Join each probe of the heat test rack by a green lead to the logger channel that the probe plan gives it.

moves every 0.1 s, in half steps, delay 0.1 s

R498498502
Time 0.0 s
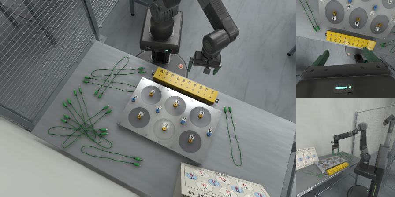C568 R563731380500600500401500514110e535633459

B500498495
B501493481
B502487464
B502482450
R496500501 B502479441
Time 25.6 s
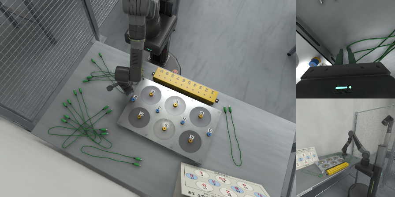C568 R466798382500600500444500583024e488656416

R499496503
R499474503494500501500
R498444501487500501500
R495412502484500503500
R488398508483496506500
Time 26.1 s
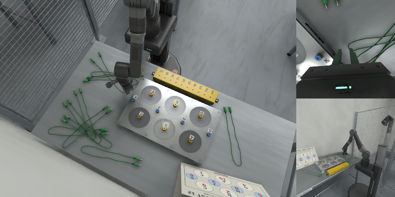C568 R466787382499600492444505582025e489648427

R470422526493482510500
R455456542507470515500
R453480543515464515500
R460492542520462515500
R463498539522462514500
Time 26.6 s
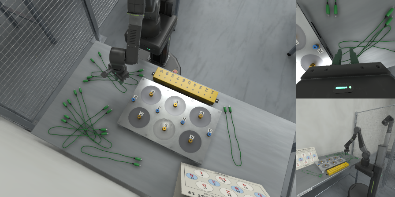C568 R455775391489599496423494564025e488641439

R463498539522462514500
R463498539524462514500
R464496538525462511500
R464498538525464511500
R463498539526464510500
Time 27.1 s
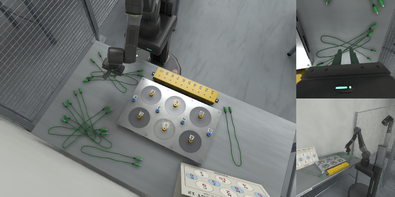C568 R446774401478597511409475532025e487641438

R463498539527464507500
R463498539527466507500
R464498538527466507500
R464498538529466507500
R464498538531468506500
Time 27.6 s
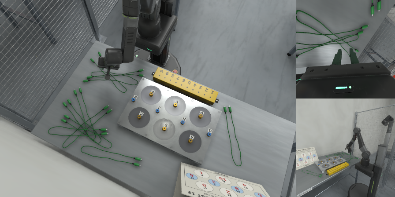C568 R435774412464589528407466488025e482644435

R464498536532468503500
R464498538534470502500
R464498538534470502500
R465500535533470501500
R464502538534472498500
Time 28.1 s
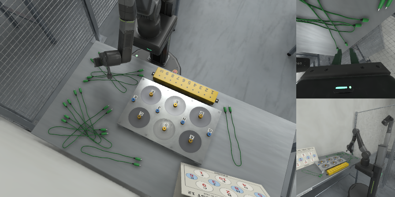C568 R426774421453578541415473454025e478647432

R463512540536474497500
R463522540538478496500
R474536529531486495500
R486546517519494494500
R495540509512498497500
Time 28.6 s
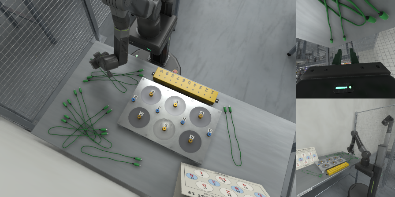C568 R417781430448566554425495434025e469655423

R500528504508500499500
R503516503504500498500
R503508501
R501504502
hold
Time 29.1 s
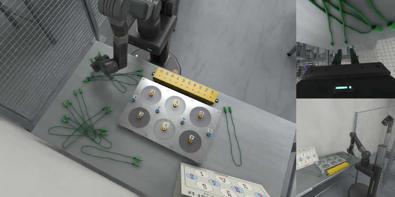C568 R416787431449564557426500433025e466662417

hold
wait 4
R491506510
R481514522
R469526534
R464534538500498500500
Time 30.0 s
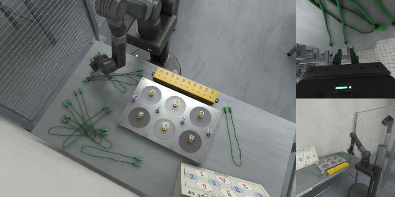C568 R413789434449564557426500433025e463664417

R474532529
R489524514
R498514505
R501510502
R501506502
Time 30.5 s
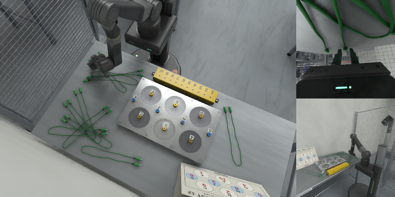C568 R408796439448564557426500433025e453670417

R500502500500500500475
hold
hold
hold
hold
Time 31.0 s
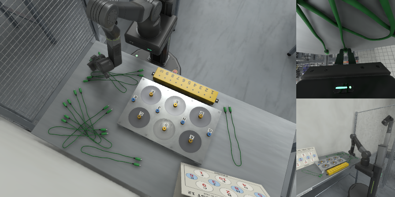C568 R408797439448564557426500433013e453670416

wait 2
R503492501
R504484498
R506472495
R510462493
R510460493
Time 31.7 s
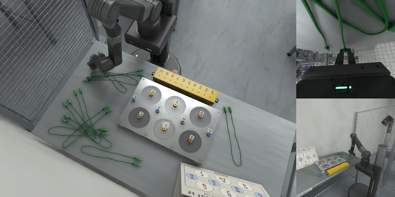C568 R410791438448564557426500432012e456666418

R508466494
R505482498
R502494499
hold
hold
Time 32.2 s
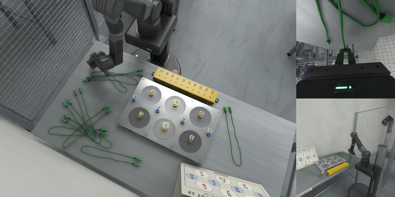C568 R410787436448564557426500433012e460662420

R510476493496496502500
R525454482496490500500
R551450466503482492500
R570460451510478483500
R574472450515480474500
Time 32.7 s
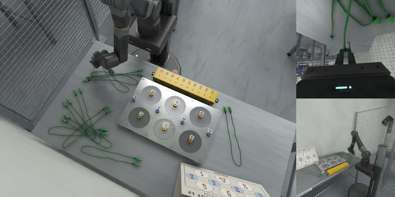C568 R418778431445566552434503425012e468655424

R570484456517484468500
R567490459515486465500
R566492457512486462500
R567494459510486458500
R565496460507486457500
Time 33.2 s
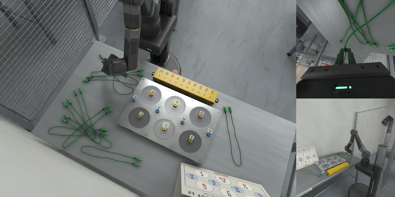C568 R437774418459575553452532418012e483651424

R563498461505488456500
R562498462502488455500
R561498464499488454500
R559500465497488455500
R556500464496488456500
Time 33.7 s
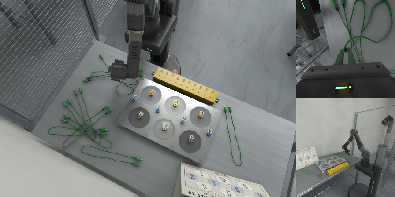C568 R455774407486585551480548415012e488650425

R556498464494486457500
R555498467492486458500
R553498467491488456500
R552500468489486457500
R550500469488486457500
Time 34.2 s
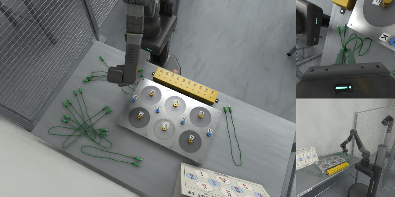C568 R470774396515588545512544411012e488651423

R551498471488486457500
R550498469486486458500
R550498469485488461500
R552500468485486461500
R557502461483484462500
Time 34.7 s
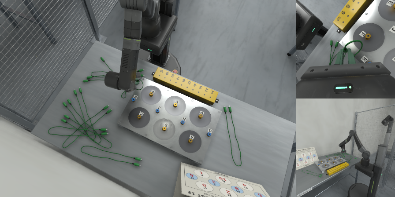C568 R484774387543582538538522410012e486654420

R564502456482482464500
R561504460486484478500
R553506467491486489500
R538508477496490495500
R524506485497494499500
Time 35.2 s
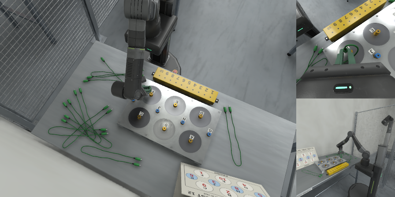C568 R500775376554576536554501416012e489659413

R512504492
R505502498498498501500
R502500499
hold
R501498502
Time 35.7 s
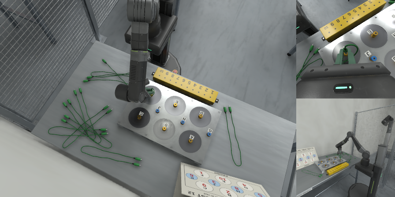C568 R503776374553576537556500417012e491661411

hold
hold
hold
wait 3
R497498503
hold
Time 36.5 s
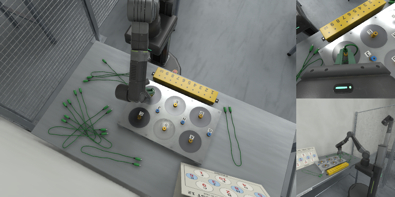C568 R503776374553576537556500417012e492661411

R499498503
hold
hold
R496502502
R494506501497500499500
R496508500
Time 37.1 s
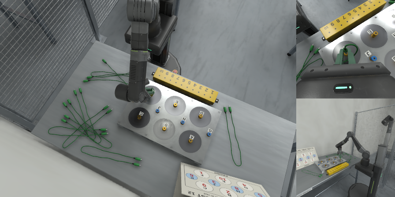C568 R502777374553576537556500417012e491661411

R499506503
R501506502
R501508502
R501508502
R499508503
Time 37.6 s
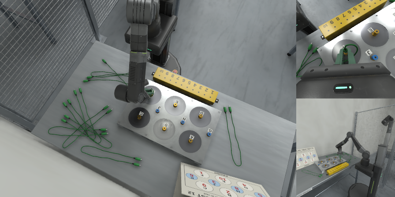C568 R502779374554576536556499417012e491662410

R499512503
R499516503
R499518503
R499522503
hold
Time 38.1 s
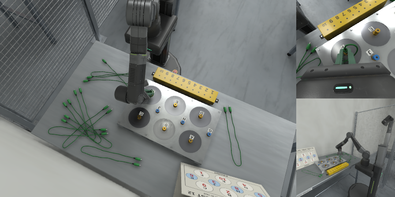C568 R502781374555576536556499417012e490664408

hold
R499504503
R499498503
R499496503
hold
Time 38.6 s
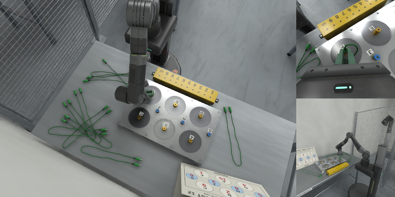C568 R502782374554576536556499417012e491664408

hold
hold
R496498502
hold
hold
R496498502500500500513
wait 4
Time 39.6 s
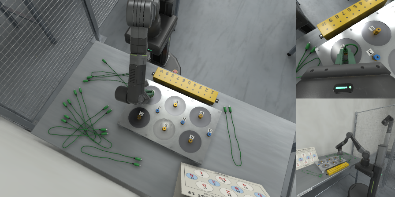C568 R502782374554576536556499417012e490664408

R499498503
R491488500498502501500
R475470494494506501500
R453458503494512507500
R433456528502520514500
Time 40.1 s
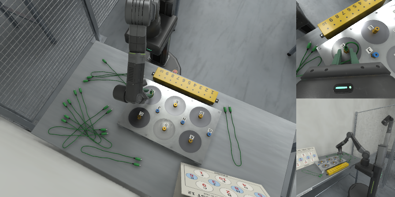C568 R498778373554578532553498415025e488660413

R431466542509524525500
R443482543515522533500
R454492540518522536500
R460496538519520538500
R462498539518520540500
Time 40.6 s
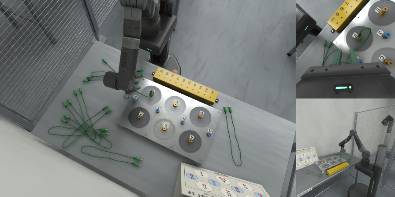C568 R483772383541586531534517407025e486652422

R462498539516520541500
R462498539513520540500
R462498539513520540500
R461498539512520541500
R458498538507520541500
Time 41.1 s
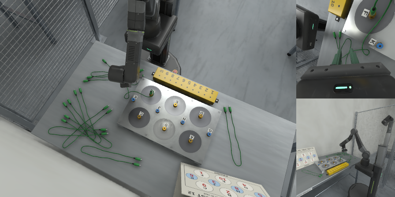C568 R473771393514591539505538408025e489648426

R459496540505518541500
R458496543506518543500
R457498541504520542500
R455498542502520543500
R454498545500518544500
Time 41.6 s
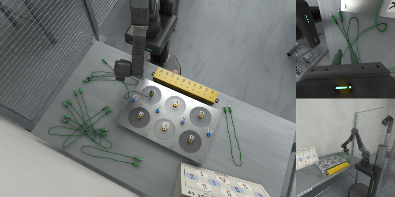C568 R461771404486589544471539413025e492646430

R454500545497516543500
R455500546495518542500
R455502546492518541500
R454504545491516539500
R454506545490516537500
